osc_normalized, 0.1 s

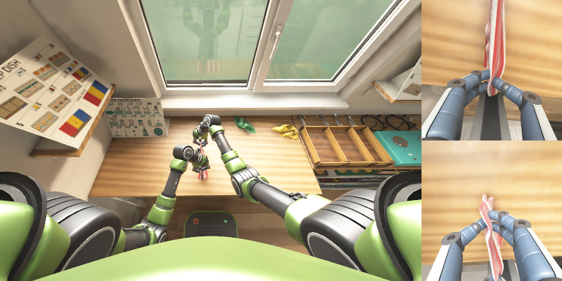R 571 59 908, 0 -2 -100, 4 -100 2, 0, tips 0 -13 145, 12 2 147, -12 2 146. L 397 55 909, 0 0 -100, 4 -100 -1, 0, tips 0 8 142, 12 -7 146, -12 -10 145. Base. Head 0 58. Camera 103 1 1708, 53 0 -85, 0 -100 0

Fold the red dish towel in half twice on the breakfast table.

[0.004, 0.025, 0.035, 0.000, 0.000, 0.000, 1.00, 0.000, 0.000, 0.000, 0.000, 0.000, 0.000, 0.000, 0.000, 0.000, 0.003, 0.022, 0.037, 0.000, 0.000, 0.000, 1.00, 0.000, 0.000, 0.000, 0.000, 0.000, 0.000, 0.000, 0.000, 0.000, 0.000, 0.000, 0.000, 0.000, 0.000]
